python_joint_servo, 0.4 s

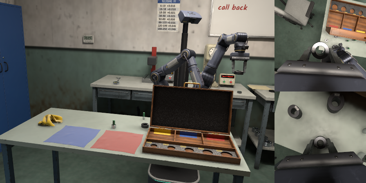R joints -65 72 -21 93 6 20 21, 383 179 21, 23 12 -97, 47 -88 0, 43. L joints -1 -4 -8 87 -20 80 -3, 401 372 423, 26 2 -97, 9 -100 0, 60. Torso joints 595. Base. Camera 2012 -10 636, -95 -18 -24, -19 98 3
right.servo_j([-1.135, 1.256, -0.375, 1.621, 0.113, 0.354, 0.368])
right.gripper.move(0.043)
left.servo_j([-0.025, -0.076, -0.135, 1.513, -0.345, 1.393, -0.058])
left.gripper.move(0.060)
torso.move(0.595)
base.move(0.000, 0.000, 0.000)

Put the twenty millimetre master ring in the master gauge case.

right.servo_j([-1.151, 1.207, -0.385, 1.629, 0.108, 0.397, 0.369])
right.gripper.move(0.033)
left.servo_j([-0.025, -0.078, -0.135, 1.513, -0.345, 1.395, -0.057])
left.gripper.move(0.050)
